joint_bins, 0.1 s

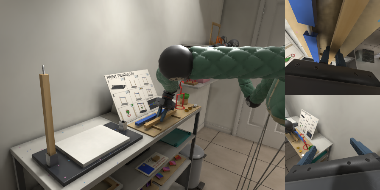R joints 9 41 41 133 -100 85 -30, 573 -518 407, 84 43 -34, 54 -76 36, 110. L joints 89 34 -113 109 -111 96 -23, 706 171 31, 10 49 -87, -98 21 0, 19. Torso joints 734. Base. Camera 379 1115 465, 41 -87 -28, -90 -44 6

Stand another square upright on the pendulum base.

128 128 128 128 128 128 128 255 129 128 128 128 129 129 128 22 128 128 128 128
